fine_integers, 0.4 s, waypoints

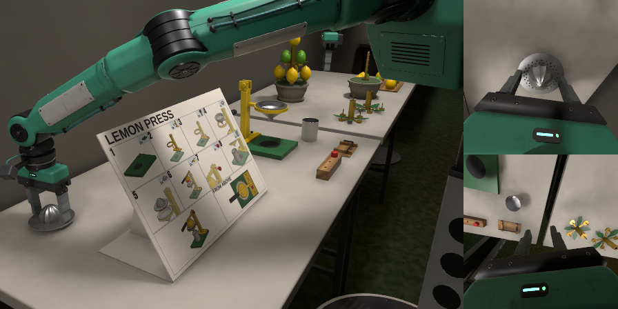R 495 -228 249, 1 0 -100, 64 -77 0, 40. L 546 766 26, 0 -1 -100, 92 39 0, 78. Base. Camera -310 1004 500, 67 -63 -39, -69 -73 0
49506,-22752,24889,-29510,-10713,-116,4009,54639,76609,2573,17304,26209,-89,7800,0,0,0

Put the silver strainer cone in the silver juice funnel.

49508,-22749,24890,-29502,-10708,-126,4009,54558,76639,2602,17297,26198,22,3800,6,16,-1
